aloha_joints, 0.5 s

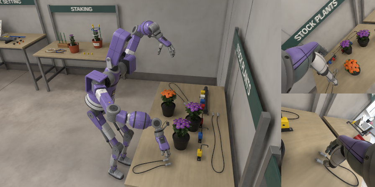R joints 104 40 -91 65 -130 66 -99, 672 -331 76, 2 5 -100, 72 -69 -2, 27, tips 15 26 124, 23 68 125, 7 68 125, -10 40 66. L joints 21 137 41 100 123 -76 38, 431 223 526, 0 0 -100, -100 0 0, 96, tips 15 12 123, 21 -106 124, 4 -106 125, -13 -107 122. Torso joints 438. Base. Camera 1073 -1288 1231, -43 72 -54, 88 48 -5
[0.371, 2.396, 0.716, 1.741, 2.138, -1.319, 0.655, 1.00, 0.015, 0.012, 0.123, 0.021, -0.106, 0.124, 0.004, -0.106, 0.125, -0.013, -0.107, 0.122, 1.811, 0.703, -1.591, 1.131, -2.268, 1.151, -1.730, 0.28, 0.015, 0.026, 0.124, 0.023, 0.068, 0.125, 0.007, 0.068, 0.125, -0.010, 0.040, 0.066, 0.438, 0.000, 0.000, 0.000]

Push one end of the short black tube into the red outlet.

[0.372, 2.396, 0.716, 1.741, 2.138, -1.320, 0.656, 1.00, 0.015, 0.012, 0.123, 0.021, -0.106, 0.124, 0.004, -0.106, 0.125, -0.013, -0.107, 0.122, 1.714, 0.652, -1.611, 1.033, -2.314, 1.035, -1.694, 0.28, 0.015, 0.026, 0.125, 0.023, 0.068, 0.125, 0.006, 0.067, 0.125, -0.010, 0.040, 0.066, 0.438, 0.000, 0.000, 0.000]
